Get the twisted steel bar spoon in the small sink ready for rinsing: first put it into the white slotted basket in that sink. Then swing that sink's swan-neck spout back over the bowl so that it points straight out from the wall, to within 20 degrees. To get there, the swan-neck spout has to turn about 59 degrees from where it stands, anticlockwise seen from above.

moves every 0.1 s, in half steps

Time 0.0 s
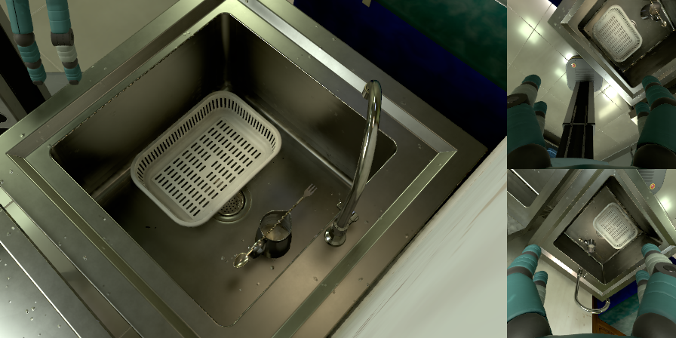C565 R452622348500600499496501600112t519434631i519566631m481566631r481434631e376563349 L470626443500600500503500400112t519566631i519434631m481434631r481566631e447583515

R497498503 L497498503
R497500503 L497500503
R497506503e503508500 L497506503e500508497
R497514503e503516500 L497514503e500516497
R496524502e503526500 L496524502e500526497
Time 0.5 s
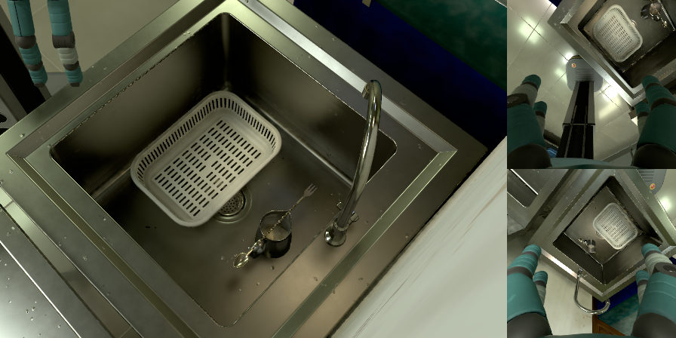C565 R452624348500600499496501600112t519434631i519566631m481566631r481434631e376564349 L470627443500600500503500400112t519566631i519434631m481434631r481566631e447584515

R496532502e501536498 L496534502e500536497
R496542502e501546498 L496544502e500546497
R497550503e503554500 L497552503e500554497
R497560503e504560498 L497560503e501560498
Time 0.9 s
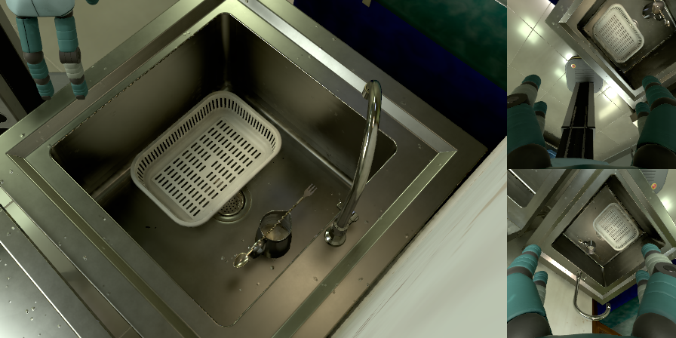C565 R452631348500600499496501600112t519434631i519566631m481566631r481434631e376571349 L470634443500600500503500400112t519566631i519434631m481434631r481566631e447590515

R497566503e504560498 L497568503e503564500
R497566503e503560497 L497566503e503564500
R499564502e503558497 L499564502e501562498
R499560502e503558497 L497558503e501558498
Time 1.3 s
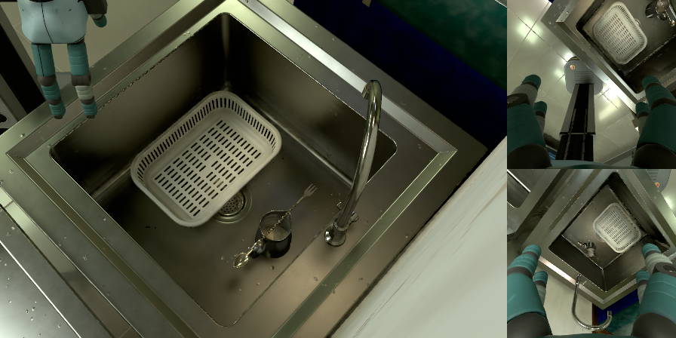C565 R452641348500600499496501600112t519434631i519566631m481566631r481434631e376580348 L470645443500600500503500400112t519566631i519434631m481434631r481566631e447600515

R496554502e503556500 L497554503e500556497
R496554502e503556500 L497554503e500556497
R496554502e503556500 L497556503e500556497
R497554503e503556500 L496554502e500556497
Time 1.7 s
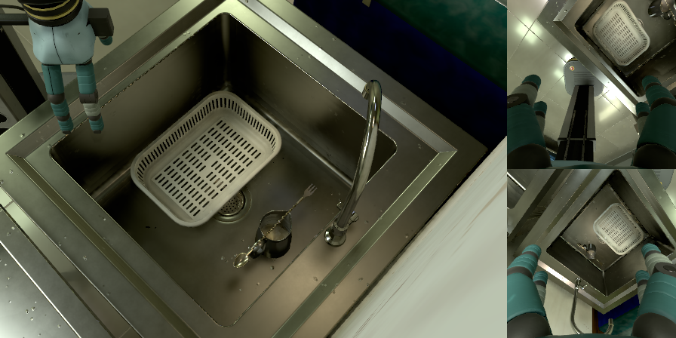C565 R452649348500600499496501600112t519434631i519566631m481566631r481434631e376589348 L470652443500600500503500400112t519566631i519434631m481434631r481566631e447609515

R497556503e503558500 L496556502e500558497
R497554503e503560500 L497554500e500558497
R497556500e501560498 L499558502e500560497
R497554500e501558498 L497556503e500558497
